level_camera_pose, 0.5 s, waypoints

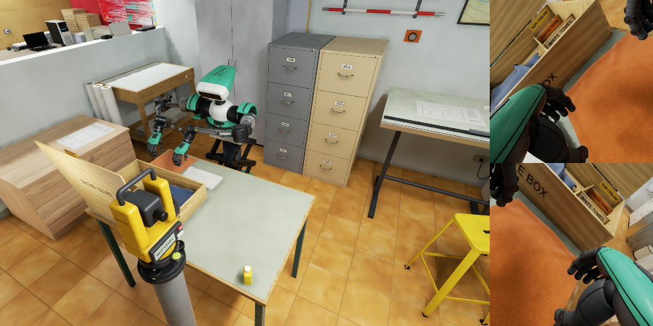R -598 998 1502, -2 100 -3, -30 -4 -95, 55, tips 15 12 124, 21 82 125, 4 82 125, -13 82 122, -28 84 109. L -427 1003 1405, -1 100 -3, 66 3 75, 55, tips 14 -12 124, 21 -82 125, 4 -82 125, -13 -83 122, -28 -84 109. Base. Camera 1862, -1 59 81, 100 1 0
R351750626498600497470496405055t500500500i500500500m500500500r500500500l500500500 L393751601499600497566503575055t500500500i500500500m500500500r500500500l500500500 B500500500

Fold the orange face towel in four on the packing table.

R350765625498600497469497405055 L393766601498600498567503575055m500501500l500501500
